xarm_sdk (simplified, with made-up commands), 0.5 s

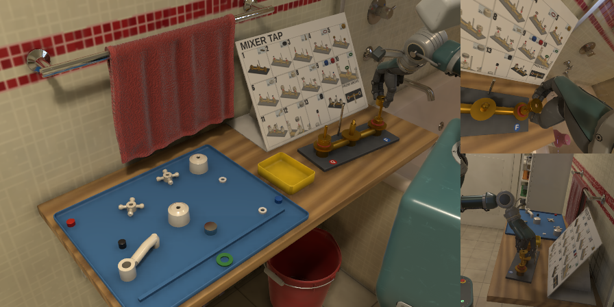R 348 -640 122, 0 0 -100, 71 -71 0, 28, tips 14 25 125, 23 67 125, 6 68 125, -11 43 56, -22 42 51. Base. Camera 49 486 698, 48 -67 -57, -81 -58 1
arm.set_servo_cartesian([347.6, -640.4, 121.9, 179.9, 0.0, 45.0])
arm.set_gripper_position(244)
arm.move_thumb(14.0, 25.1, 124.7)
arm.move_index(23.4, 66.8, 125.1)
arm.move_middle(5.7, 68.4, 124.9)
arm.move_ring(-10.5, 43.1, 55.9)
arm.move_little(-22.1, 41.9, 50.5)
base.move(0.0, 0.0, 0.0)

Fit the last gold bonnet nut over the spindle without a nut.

arm.set_servo_cartesian([348.9, -639.7, 113.1, 179.8, 0.1, 45.0])
arm.set_gripper_position(116)
arm.move_thumb(15.4, 36.2, 122.2)
arm.move_index(22.6, 60.8, 123.6)
arm.move_middle(5.6, 63.1, 123.1)
arm.move_ring(-10.7, 43.3, 55.8)
arm.move_little(-21.7, 41.9, 50.5)
base.move(0.1, 0.0, 0.0)
